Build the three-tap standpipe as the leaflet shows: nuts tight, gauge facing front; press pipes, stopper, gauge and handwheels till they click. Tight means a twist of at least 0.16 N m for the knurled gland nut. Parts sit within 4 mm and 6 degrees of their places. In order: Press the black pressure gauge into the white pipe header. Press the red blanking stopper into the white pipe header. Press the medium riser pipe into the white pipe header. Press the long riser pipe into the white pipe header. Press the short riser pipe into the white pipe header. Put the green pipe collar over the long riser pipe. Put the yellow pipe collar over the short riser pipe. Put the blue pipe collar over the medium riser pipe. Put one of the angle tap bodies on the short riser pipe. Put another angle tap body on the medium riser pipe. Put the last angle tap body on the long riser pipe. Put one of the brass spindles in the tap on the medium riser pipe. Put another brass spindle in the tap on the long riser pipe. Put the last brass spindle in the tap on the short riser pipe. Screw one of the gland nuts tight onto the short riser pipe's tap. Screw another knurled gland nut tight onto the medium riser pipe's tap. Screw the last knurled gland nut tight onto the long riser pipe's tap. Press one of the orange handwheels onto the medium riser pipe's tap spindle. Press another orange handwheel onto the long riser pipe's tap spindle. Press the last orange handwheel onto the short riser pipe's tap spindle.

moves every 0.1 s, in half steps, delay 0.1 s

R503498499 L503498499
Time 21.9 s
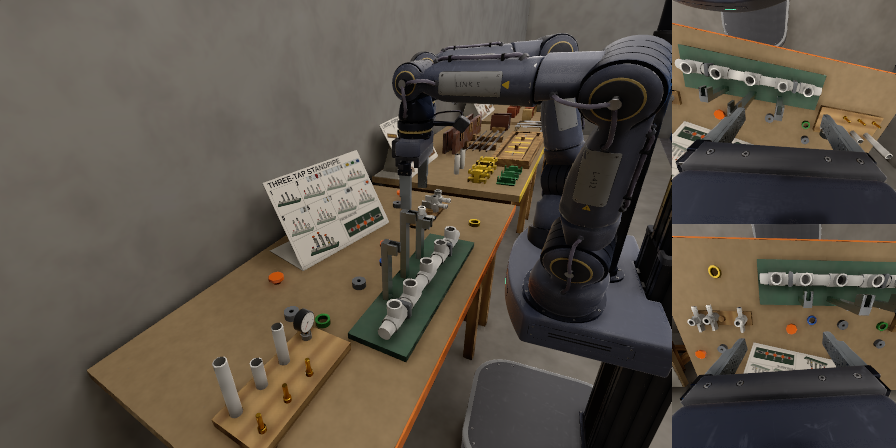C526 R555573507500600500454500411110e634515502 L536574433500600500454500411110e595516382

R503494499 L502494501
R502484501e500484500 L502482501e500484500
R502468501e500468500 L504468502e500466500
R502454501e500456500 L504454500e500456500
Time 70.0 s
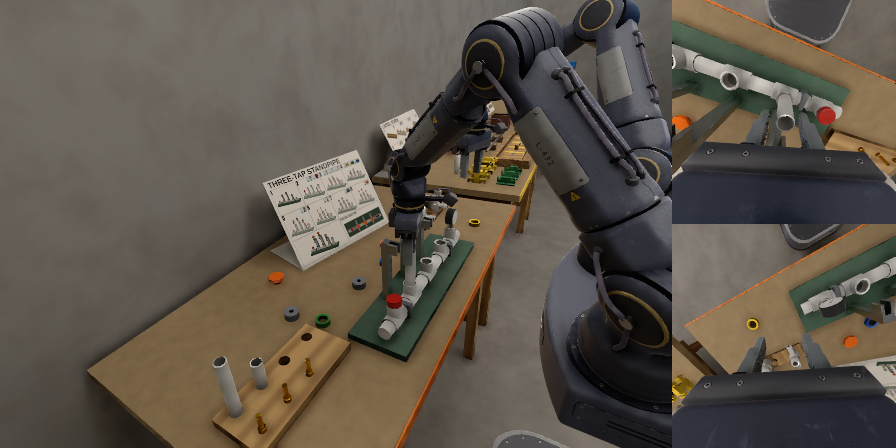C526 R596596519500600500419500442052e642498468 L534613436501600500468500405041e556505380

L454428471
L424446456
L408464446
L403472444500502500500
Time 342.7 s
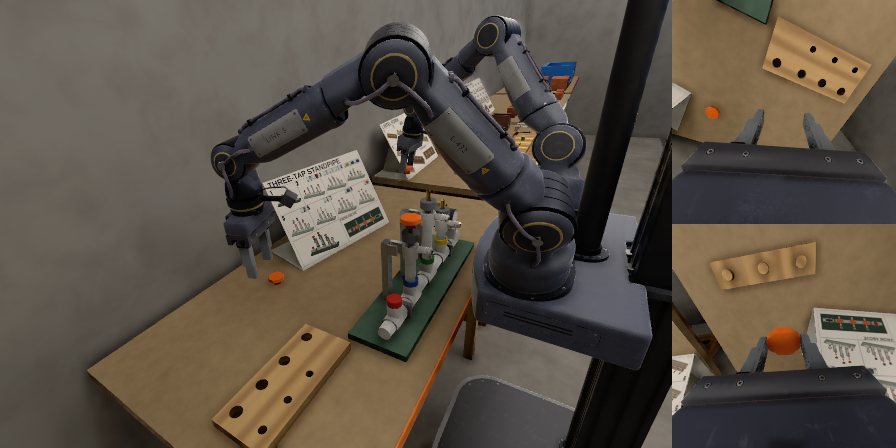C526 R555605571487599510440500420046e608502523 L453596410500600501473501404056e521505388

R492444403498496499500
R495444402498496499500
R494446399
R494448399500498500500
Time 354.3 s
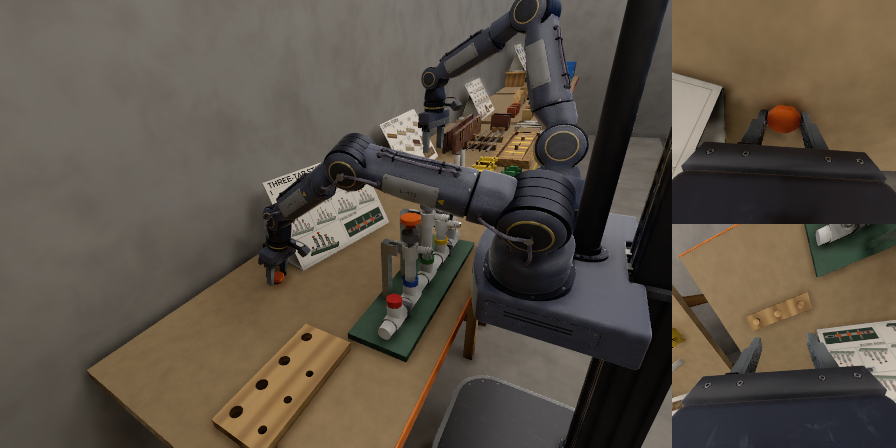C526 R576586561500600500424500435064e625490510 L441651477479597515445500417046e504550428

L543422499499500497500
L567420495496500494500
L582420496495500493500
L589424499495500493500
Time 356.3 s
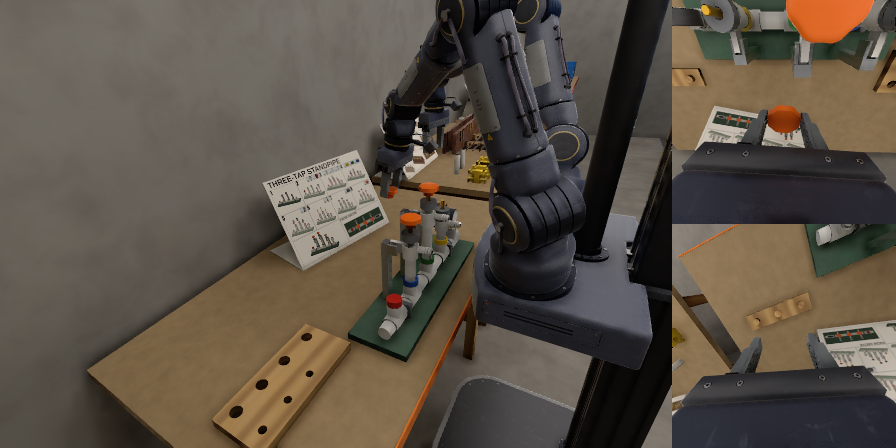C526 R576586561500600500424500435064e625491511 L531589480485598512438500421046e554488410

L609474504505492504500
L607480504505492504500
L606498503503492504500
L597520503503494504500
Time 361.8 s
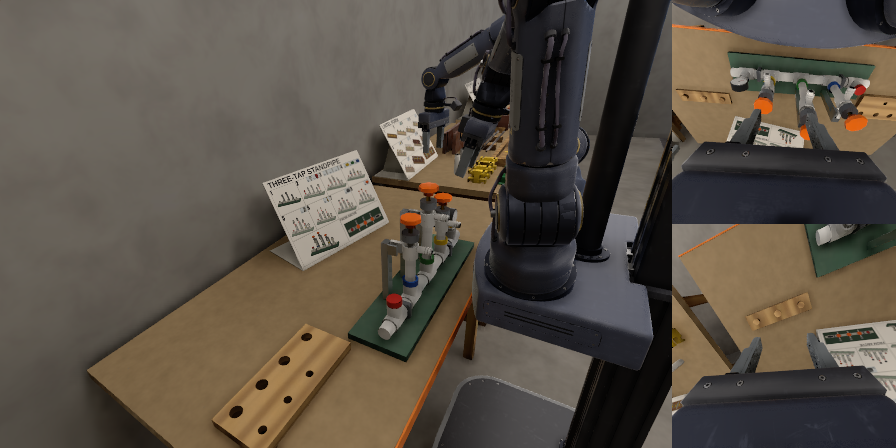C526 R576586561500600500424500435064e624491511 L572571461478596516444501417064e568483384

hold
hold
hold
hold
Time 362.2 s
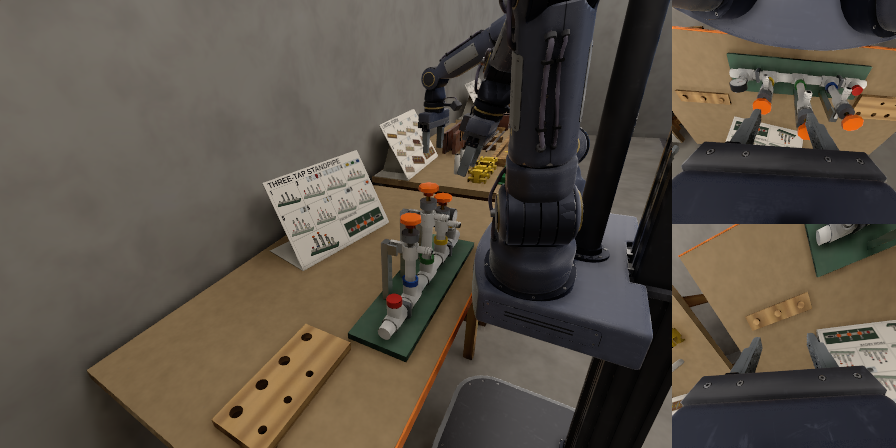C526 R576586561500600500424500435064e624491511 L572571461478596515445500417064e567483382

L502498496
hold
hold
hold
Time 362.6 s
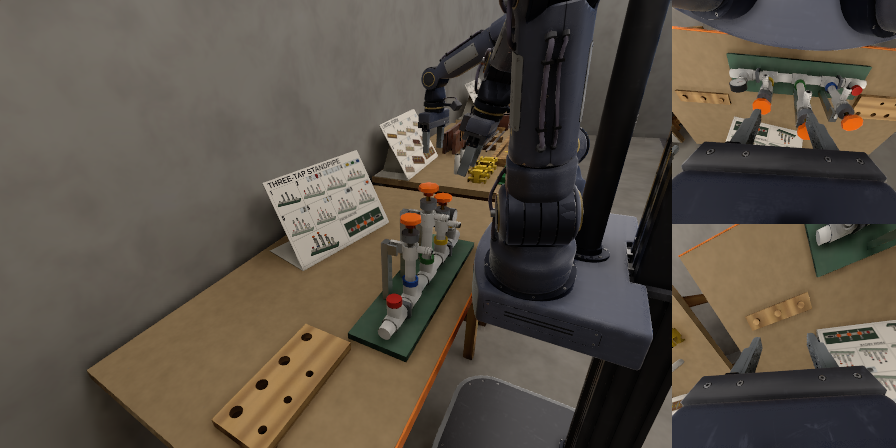C526 R576586561500600500424500435064e624491511 L572571461478596515445500417064e567483382

hold
hold
hold
hold
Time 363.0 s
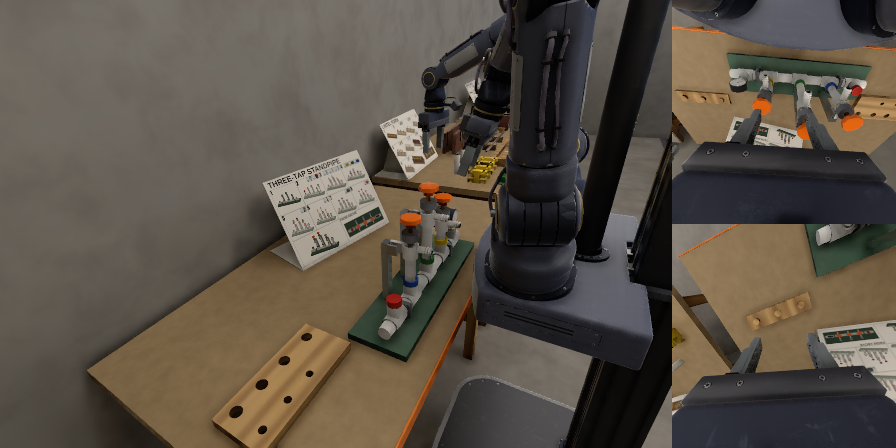C526 R576586561500600500424500435064e624491511 L572571461478596515445500417064e567483382

done
